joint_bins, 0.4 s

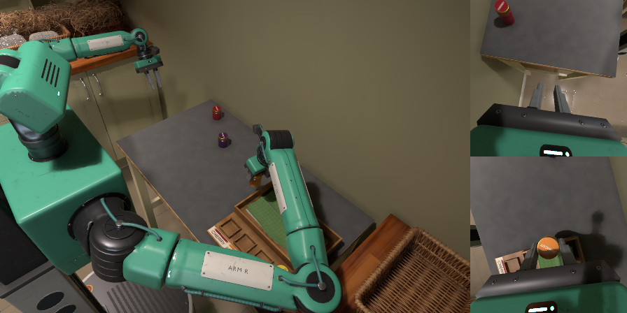R joints 76 52 -68 114 -86 84 -23, 538 -183 122, 4 34 -94, 99 -13 0, 41. L joints 102 75 -102 88 -62 85 -79, 558 479 129, -1 -43 -90, -100 2 0, 22. Torso joints 575. Base. Camera 40 -624 863, 48 52 -71, 76 -65 3

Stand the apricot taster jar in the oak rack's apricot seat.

117 180 137 168 146 123 105 70 128 128 128 128 128 128 128 52 128 128 128 128
